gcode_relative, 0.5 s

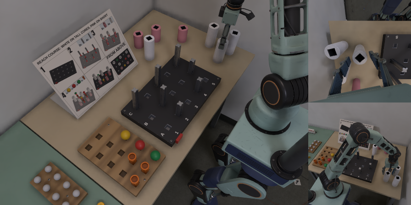R 355 -359 136, 0 0 -100, -27 96 0, 72. Camera 84 574 929, 33 -46 -82, -80 -59 0

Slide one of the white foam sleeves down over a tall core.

G91 G1 X0.4 Y-0.1 Z-24.3
